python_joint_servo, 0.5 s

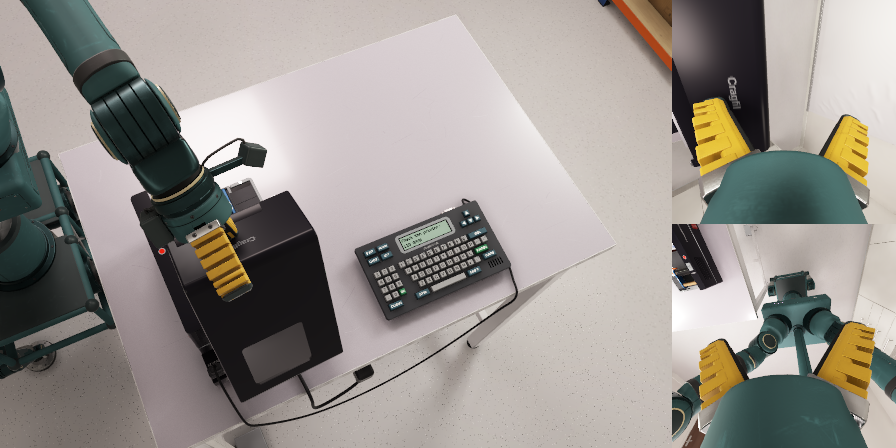R joints -50 15 8 70 -14 112 55, 318 37 558, 0 0 -100, 0 -100 0, 87. L joints 38 10 25 86 -30 40 -100, 596 459 385, 63 19 -76, 78 -11 62, 87. Torso joints 163. Camera 854 435 1050, -35 21 -91, 43 90 5
right.servo_j([-0.865, 0.260, 0.144, 1.226, -0.236, 1.951, 0.954])
right.gripper.move(0.087)
left.servo_j([0.663, 0.177, 0.432, 1.500, -0.526, 0.702, -1.750])
left.gripper.move(0.087)
torso.move(0.163)

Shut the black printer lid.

right.servo_j([-0.864, 0.264, 0.144, 1.221, -0.238, 1.951, 0.953])
left.servo_j([0.793, -0.055, 0.347, 1.896, -0.304, 0.551, -1.949])
